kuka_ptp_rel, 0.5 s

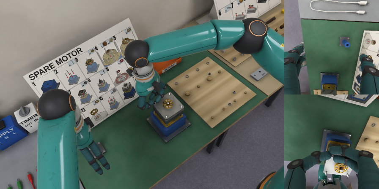R joints 137 37 -91 64 115 -96 144, 569 -26 128, -8 -6 -99, 2 -100 5, 0, tips 0 -9 129, 12 4 128, -12 10 132. L joints 132 64 -82 74 -73 101 25, 596 225 171, -1 0 -100, 97 -25 -1, 126, tips 0 76 146, 12 -74 147, -12 -74 147. Torso joints 356. Base. Camera 277 262 778, 44 -36 -82, -75 -65 -11

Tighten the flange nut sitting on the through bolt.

R: PTP_REL {A1 -2.37, A2 -0.57, A3 4.56, A4 -0.22, A5 -3.61, A6 -2.14, A7 -33.70}
R: GRIP(5.8)
R: SET_thumb({thumb_x 0.0, thumb_y -8.3, thumb_z 2.6})
R: SET_index({index_x 0.0, index_y 3.8, index_z 0.0})
R: SET_middle({middle_x 0.0, middle_y 10.5, middle_z 3.6})
L: PTP_REL {A1 -0.10, A2 -0.02, A3 -0.03, A4 0.02, A5 -0.01, A6 -0.08, A7 0.00}
L: GRIP(125.8)
